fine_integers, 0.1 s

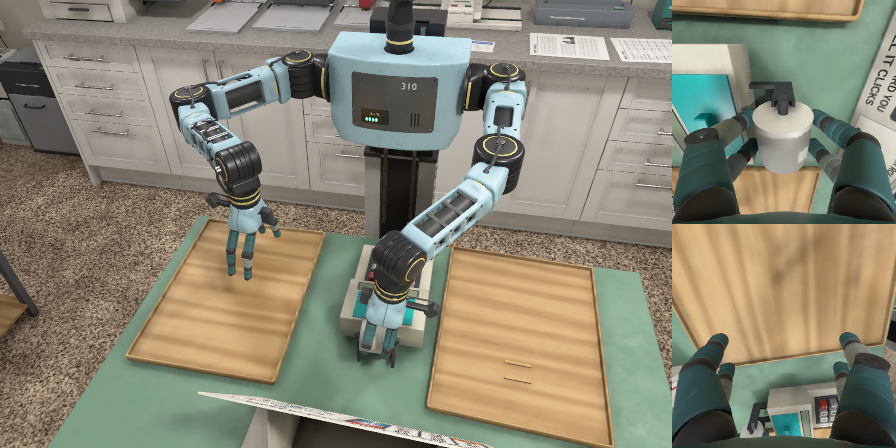R 497 -226 146, 0 0 -100, -99 13 0, 112, tips 19 -66 131, 19 66 131, -19 66 131, -19 -66 131. L 616 60 87, 0 -14 -99, 100 1 0, 51, tips 19 32 130, 19 -35 131, -19 -35 131, -19 33 131. Base. Camera 1225 159 909, -73 -20 -66, -24 97 -4
49700,-22578,14615,20652,-23635,6,11170,1860,-6588,13070,1857,6607,13086,-1857,6586,13122,-1857,-6586,13099,61640,5975,8677,21442,21593,-1532,5079,1850,3246,13045,1857,-3454,13102,-1857,-3459,13085,-1857,3327,13090,0,0,0

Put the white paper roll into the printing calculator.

49700,-22573,14615,20648,-23629,18,11170,1860,-6583,13074,1857,6598,13093,-1857,6577,13129,-1857,-6576,13106,61641,5945,8001,21444,21591,-1524,3582,1849,1744,12723,1857,-1123,12519,-1857,-1029,12483,-1857,955,12501,8,12,-1
